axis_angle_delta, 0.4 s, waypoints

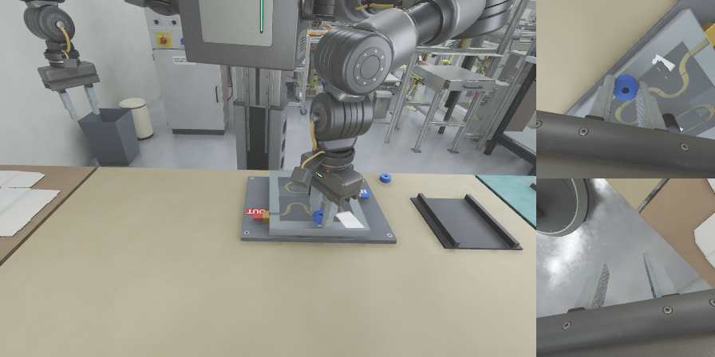R 405 -340 994, 0 0 -100, 94 -33 0, 45. L 524 326 909, 0 0 -100, -66 -75 0, 27. Base. Camera 924 325 1265, -79 -22 -57, -28 96 2

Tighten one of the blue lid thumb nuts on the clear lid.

right position: 0.0 0.0 0.0
left position: 0.0 0.0 0.0; rotation: 0.00 0.00 -1.00 56.9; gripper: 1.7
base: 0.0 0.0 0.0
